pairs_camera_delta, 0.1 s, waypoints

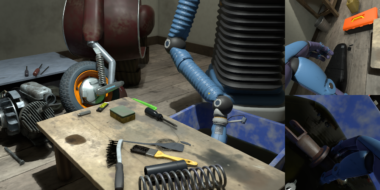R 331 279 1268, 1 93 37, -35 35 -87, 56, tips 15 8 147, 23 78 144, 6 80 143, -11 85 139. L 485 -191 773, 1 93 38, 10 -38 92, 116, tips 15 27 139, 23 -111 142, 6 -111 142, -11 -112 137. Camera 770, -1 -93 -38

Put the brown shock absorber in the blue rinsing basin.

R: position x=+0 y=-15 z=-5 rotation rx=+0.5 ry=+0.0 rz=+0.1 grip=+44 thumb thumb_x=+1 thumb_y=-23 thumb_z=-4 index index_x=+0 index_y=+24 index_z=-2 middle middle_x=+0 middle_y=+19 middle_z=-1 ring ring_x=+0 ring_y=+16 ring_z=-2 | L: position x=+0 y=+0 z=+0 rotation rx=+0.0 ry=+0.0 rz=+0.0
